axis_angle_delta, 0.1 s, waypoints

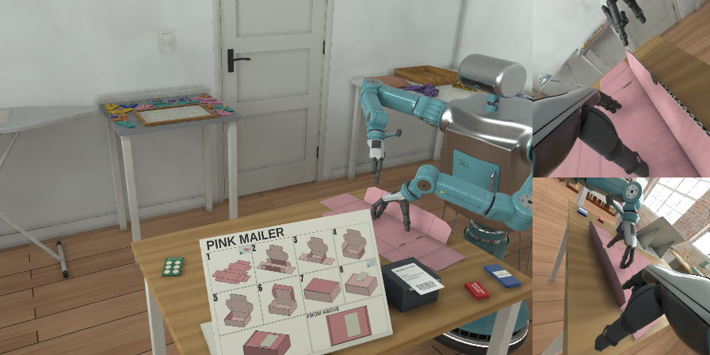R 454 -197 81, 0 11 -99, 73 68 8, 65, tips 15 -8 124, 15 101 125, 6 43 74. L 579 14 26, 0 0 -100, -22 97 0, 96, tips 15 12 123, 21 -105 125, 4 -107 126. Base. Camera 1658 997 801, -47 -78 -41, -86 51 1

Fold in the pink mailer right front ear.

right position: 0.2 -0.8 -4.5; rotation: -0.33 0.09 -0.94 1.3; gripper: 6.4; thumb: 0.0 0.0 0.0; index: 0.0 0.0 0.0; middle: 0.0 0.0 0.0
left position: 0.1 0.0 -1.6; rotation: -0.63 0.40 0.67 0.1; thumb: 0.0 0.0 0.0; index: 0.0 -0.2 0.0; middle: 0.0 0.0 0.0
base: 0.0 0.0 0.0
